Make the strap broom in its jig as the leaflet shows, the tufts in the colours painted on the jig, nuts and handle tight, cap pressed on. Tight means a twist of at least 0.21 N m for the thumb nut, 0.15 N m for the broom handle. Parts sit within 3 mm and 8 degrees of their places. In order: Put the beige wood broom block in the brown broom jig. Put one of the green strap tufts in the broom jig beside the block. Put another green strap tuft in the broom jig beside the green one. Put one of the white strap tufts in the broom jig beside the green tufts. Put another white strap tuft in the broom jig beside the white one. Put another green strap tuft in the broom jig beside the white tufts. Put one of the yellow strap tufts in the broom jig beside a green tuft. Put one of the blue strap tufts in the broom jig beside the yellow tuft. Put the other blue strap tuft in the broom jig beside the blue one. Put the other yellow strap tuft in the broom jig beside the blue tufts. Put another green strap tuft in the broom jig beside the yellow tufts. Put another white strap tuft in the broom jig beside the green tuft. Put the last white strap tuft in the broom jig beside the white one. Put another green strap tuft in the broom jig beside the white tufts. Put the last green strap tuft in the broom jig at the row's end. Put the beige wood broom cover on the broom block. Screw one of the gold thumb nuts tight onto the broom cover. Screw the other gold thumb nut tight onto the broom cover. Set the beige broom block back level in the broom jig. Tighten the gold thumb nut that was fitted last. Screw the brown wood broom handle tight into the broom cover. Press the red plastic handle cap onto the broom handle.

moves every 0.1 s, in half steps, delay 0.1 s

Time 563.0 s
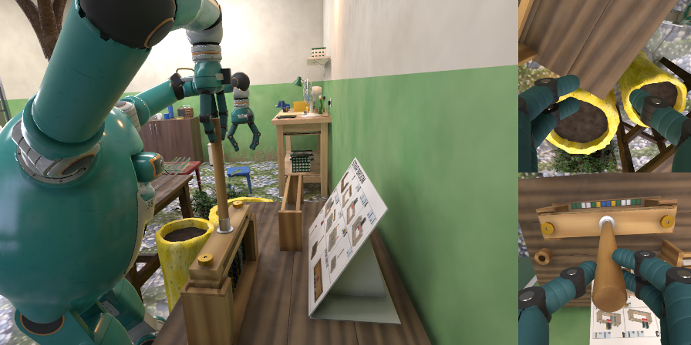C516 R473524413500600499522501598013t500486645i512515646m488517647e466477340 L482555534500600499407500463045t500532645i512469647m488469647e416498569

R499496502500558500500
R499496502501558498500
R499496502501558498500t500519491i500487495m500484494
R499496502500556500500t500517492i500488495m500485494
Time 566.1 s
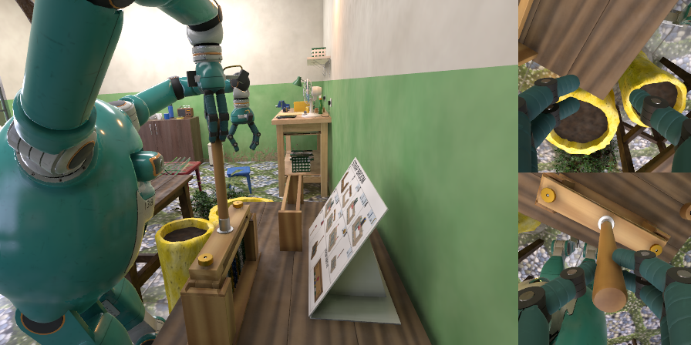C516 R474524415500600500535500406013t500486645i512515646m488517647e458466342 L482555534500600499407500463045t500532645i512469647m488469647e416498569

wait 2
Rt500509497i500494498m500492498
Rt500501500i500499500m500499500
Rt500498500i500501500m500501500
Rt500497500i500503500m500503500
Rt500497499i500504499m500504499
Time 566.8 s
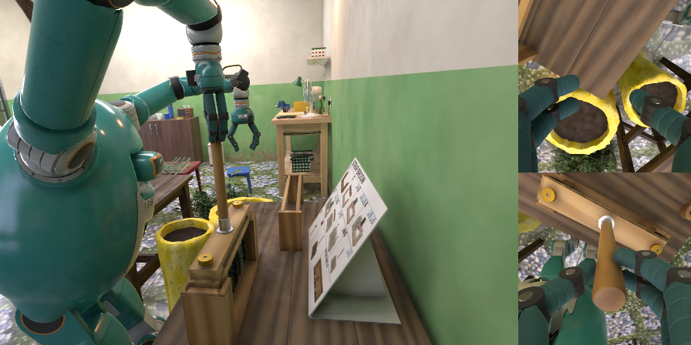C516 R474524415500600500535500406018t500483646i512517647m488519647e458466342 L482555534500600499407500463045t500532645i512469647m488469647e416498568

Rt500491500i500508500m500508500
Rt500484500i500517500m500514500
R500500500i500518500m500511500
Ri500510500
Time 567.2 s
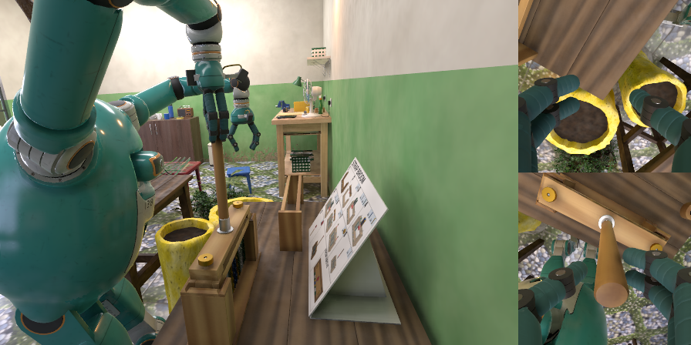C516 R473524415500600500535500406044t500470646i512531647m488531647e458466342 L482555534500600499407500463045t500532645i512469647m488469647e416498569

Rt500496500i500502500
hold
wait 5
R500502500
hold
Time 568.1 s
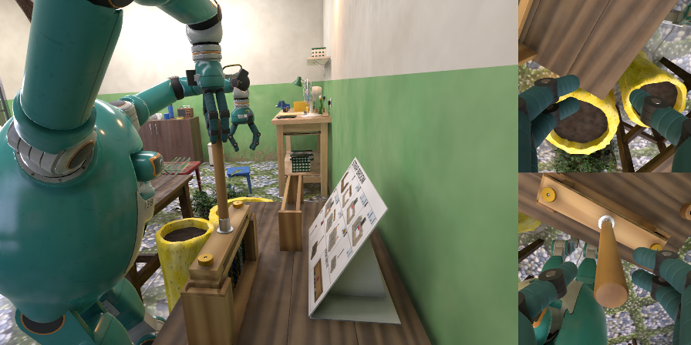C516 R474524415500600500535500406050t500466645i512533647m488533647e458466342 L482555534500600499407500463045t500532645i512469647m488469647e416498568

hold
hold
R500500500500482500500
R500500500500462500500
R500500497500438500500e504508498
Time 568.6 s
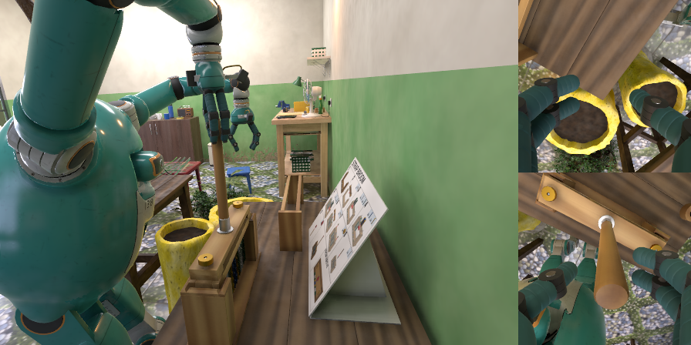C516 R474524415500600500543500410050t500466645i512533647m488533647e459467342 L482555534500600499407500463045t500532645i512469647m488469647e416498569

R498498496500422500500
R498498496500414500500
R498498496500412500500
R501500496499410502500e510512498
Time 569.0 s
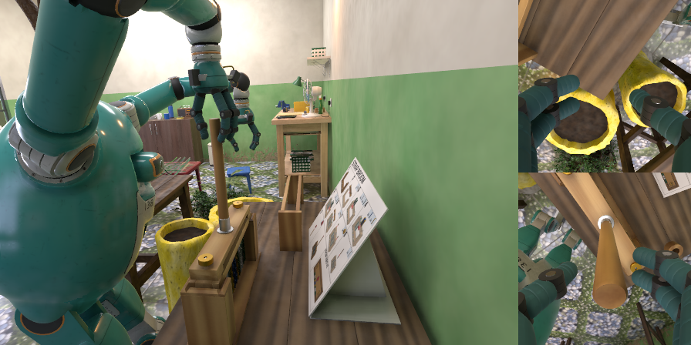C516 R473524414500600501585500448050t500466645i512533647m488533647e461470341 L482555534500600499407500463045t500532645i512469647m488469647e416498569

R503500497500412500500
R501498498500412500500
R500498497500410500500
R501500496500410500500e508510499
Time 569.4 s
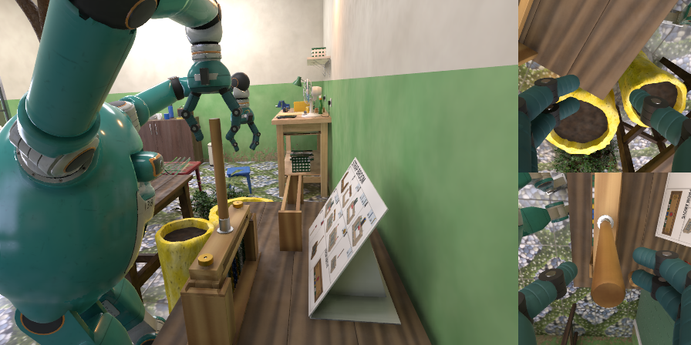C516 R473524414500600500600500502050t500466645i512533647m488533647e462472340 L482555534500600499407500463045t500532645i512469647m488469647e416498569

R503500497499412502500
R501498498499412502500
R501502498500412500500
R503500497500412500500e506512499
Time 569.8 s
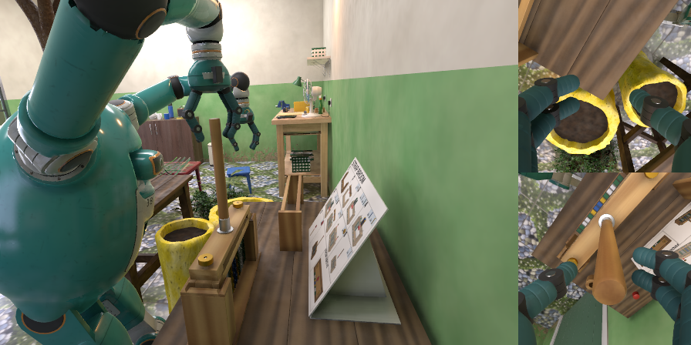C516 R474523413499600500578501563050t500466645i512533647m488533647e465475340 L482555534500600499407500463045t500532645i512469647m488469647e416498568

R503500497500412500500
R503498500500412500500
R503496500500412500500
R503502500499412502500e510510503
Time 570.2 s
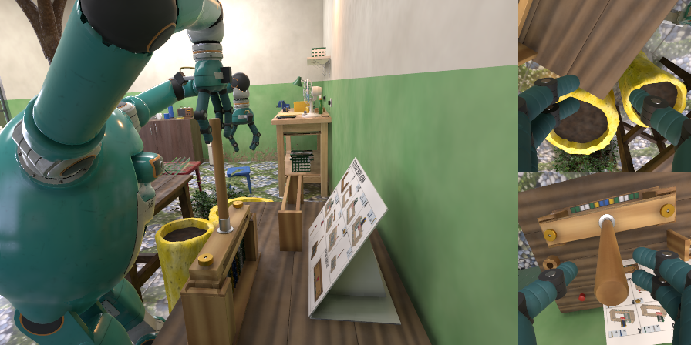C516 R474523413500600500515500599050t500466645i512533647m488533647e467479340 L482555534501600499407500463045t500532645i512469647m488469647e416499569

R502502501500410500500
R500500503500410500500
R502502501500412500500
R503500503500412500500e511512506
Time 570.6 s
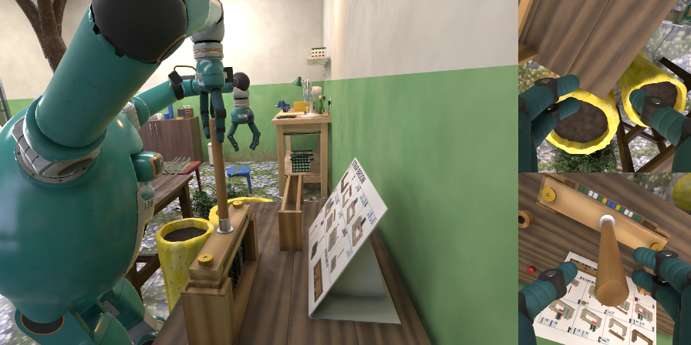C516 R475523413500600499451500587050t500466645i512533647m488533647e470482341 L482555534500600499407500463045t500532645i512469647m488469647e416498569

R502500501500412500500
R500500503500412500500
R500500503500412500500
R500500503498412499500e511512509
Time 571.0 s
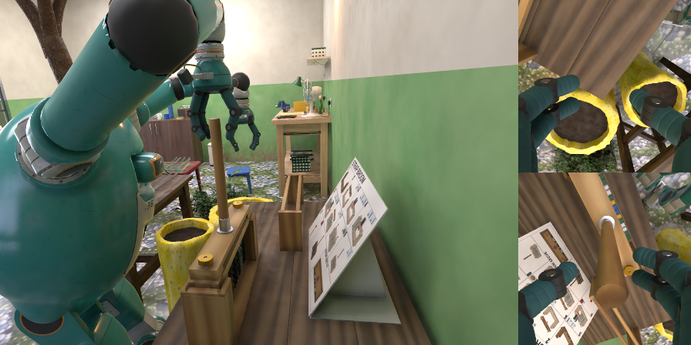C516 R475523413500600500408500540050t500466645i512533647m488533647e472485342 L482555534500600499407500463045t500532645i512469647m488469647e416499569

R500500503500410500500 Le500492497
R500500503499410502500e514516508
R500494503500412500500
R502508501499412502500e511512506
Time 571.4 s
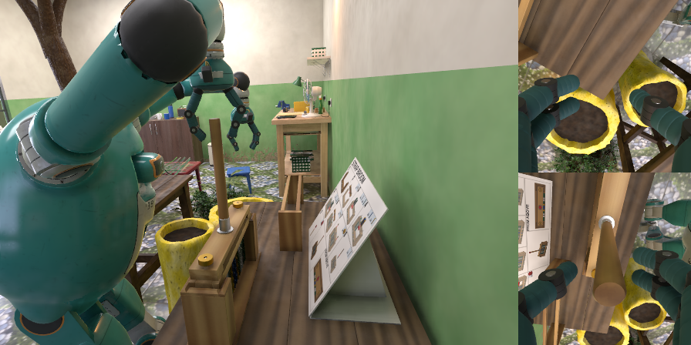C516 R475522414501600500402501483050t500466645i512533647m488533647e473486343 L483554534501600499407501463045t500532645i512469647m488469647e415497568

R500496503501412498500e497496500
R497500503500412500500
R496504502499414502500
R499500502500430500500e507512503
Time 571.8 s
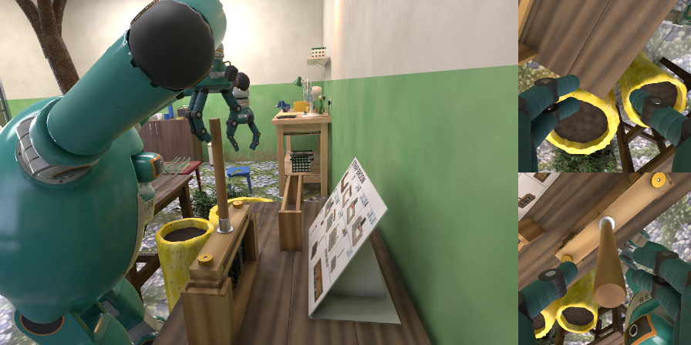C516 R475524415500600499438500421050t500466645i512533647m488533647e476490345 L482556534500600499407500463045t500532645i512469647m488469647e416498569

R499502502500450500500
R497500500500472500500
hold
hold
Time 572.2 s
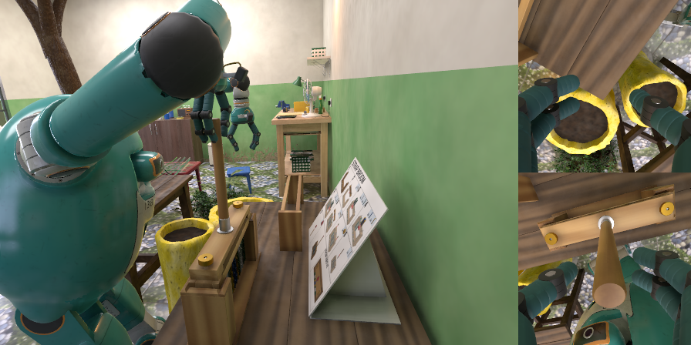C516 R474524415500600500466500406050t500466645i512533647m488533647e477491345 L482555534500600499407500463045t500532645i512469647m488469647e416497568

hold
Rt500505500i500495500m500495500
hold
Rt500505500i500495500m500495500
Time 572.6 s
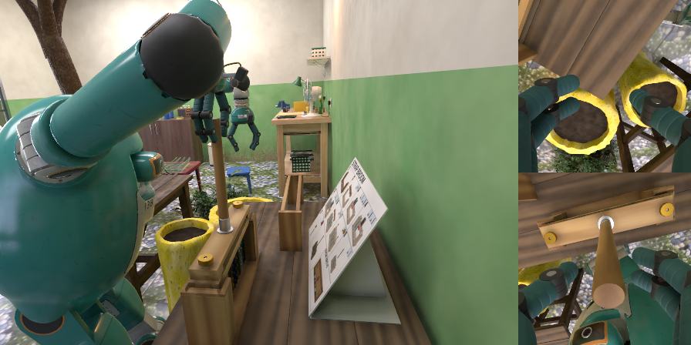C516 R474523415501600500466500406044t500469646i512530647m488530647e477491345 L482555534500600499407500463045t500532645i512469647m488469647e415497568

Rt500505500i500495500m500495500
Rt500505500i500495500m500495500
Rt500505500i500495500m500495500
Rt500505500i500495500m500495500
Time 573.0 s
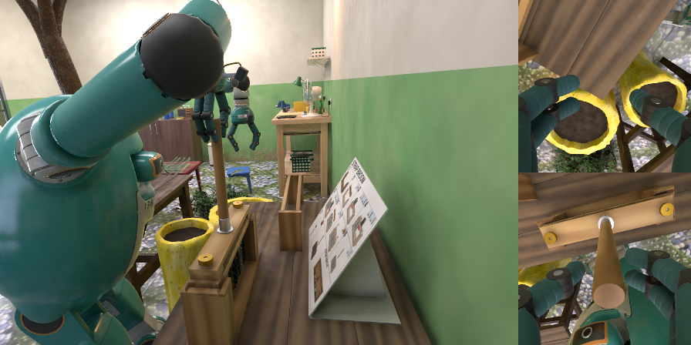C516 R474523415501600500466500406033t500475646i512525647m488525647e477491345 L482555534500600499407500463045t500532645i512469647m488469647e415497568

Rt500505500i500495500m500495500
Rt500505500i500495500m500495500
Rt500505500i500495500m500495500
Rt500505500i500495500m500495500
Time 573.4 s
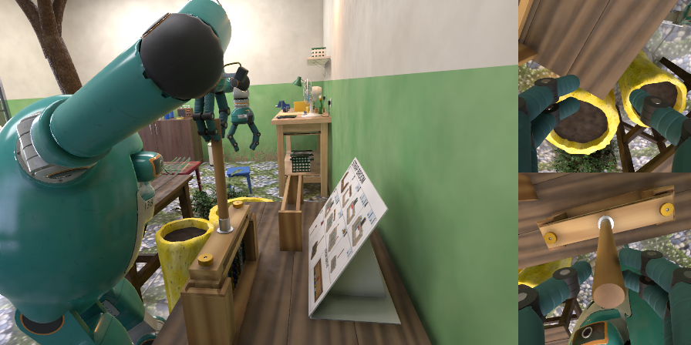C516 R474523415501600500466500406021t500481645i512519647m488519647e477491345 L482555534500600499407500463045t500532645i512469647m488469647e415497568

Rt500505500i500495500m500495500
Rt500505500i500495500m500499500
Rt500506498i500496499m500495498
Rt500519491i500486494m500484494
Rt500530482i500476488m500475488
Rt500532480i500474487m500472487
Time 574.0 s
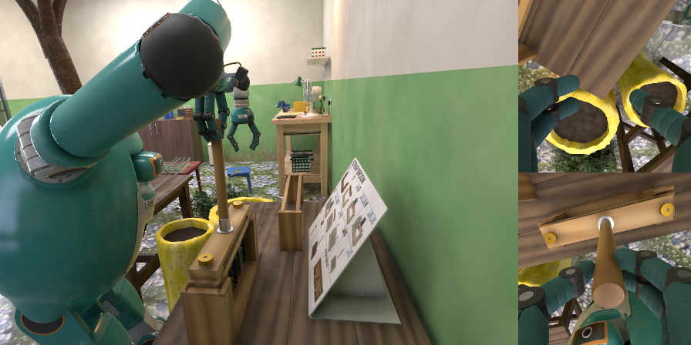C516 R474524415500600500466500406014t500485645i512516646m488516647e477491345 L482555534500600499407500463045t500532645i512469647m488469647e415498568

Rt500532480i500474487m500472487
hold
hold
R501498498500512500500
R501498498500526500500
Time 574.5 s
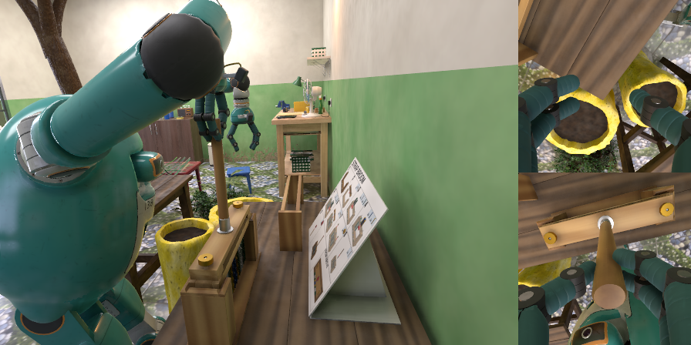C516 R474524415500600500465500406012t500486645i512515646m488516646e477491345 L482555534500600499407500463045t500532645i512469647m488469647e415497568

R501498498501542498500
R501498498501552498500
R503498497500558500500e488484493
R503498497500558500500 Le500502500
